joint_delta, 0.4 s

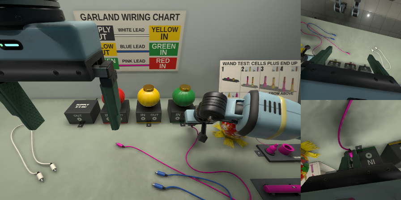R joints 117 41 -93 104 -121 72 -113, 615 -191 864, 50 0 -87, -1 100 0, 11. L joints 142 28 -62 112 -56 115 -83, 348 112 1147, 0 0 -100, 0 100 0, 110. Torso joints 356. Base. Camera 220 0 1273, 82 0 -58, 0 -100 0

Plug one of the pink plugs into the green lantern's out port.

R499488502475504494487489
